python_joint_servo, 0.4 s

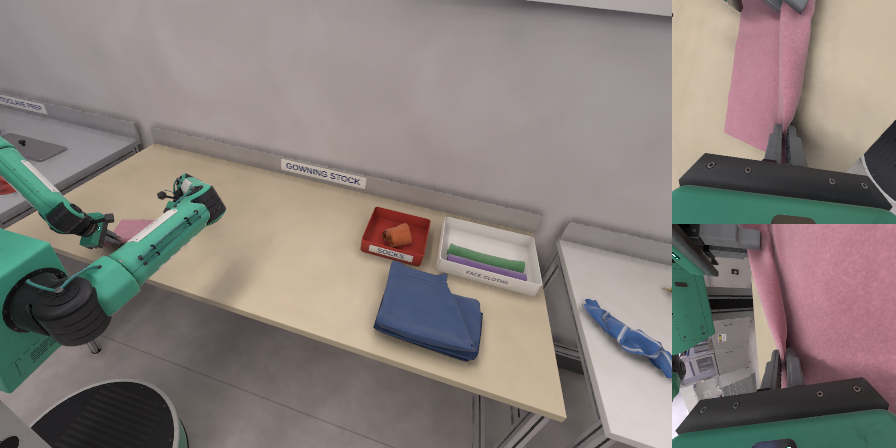R joints 93 9 -118 61 -33 105 -54, 552 -50 28, -81 3 -59, 59 17 -79, 8. L joints 114 27 -129 136 -130 64 48, 477 100 27, 53 -7 -85, -82 -31 -48, 7. Torso joints 534. Base. Camera -225 -852 901, 76 18 -62, 28 -96 7
right.servo_j([1.631, 0.162, -2.065, 1.063, -0.581, 1.836, -0.948])
right.gripper.move(0.008)
left.servo_j([1.994, 0.475, -2.245, 2.365, -2.263, 1.120, 0.833])
left.gripper.move(0.007)
torso.move(0.534)
base.move(0.000, 0.000, 0.000)

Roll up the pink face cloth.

right.servo_j([1.654, 0.170, -2.058, 1.107, -0.589, 1.850, -0.951])
right.gripper.move(0.036)
left.servo_j([1.994, 0.475, -2.245, 2.364, -2.262, 1.119, 0.831])
left.gripper.move(0.006)
